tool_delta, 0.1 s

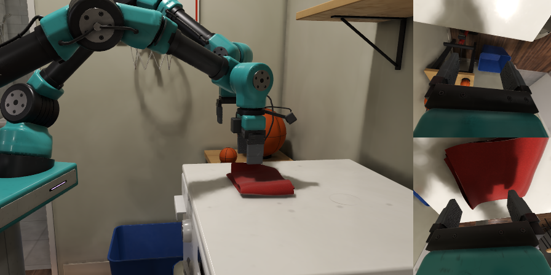R 112 230 872, 0 100 0, 13 0 -99, 92. L 89 171 1074, 1 100 -1, -99 0 -12, 84. Camera 1156, 0 21 98, 100 -1 0

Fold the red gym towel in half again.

R495507502500500500500
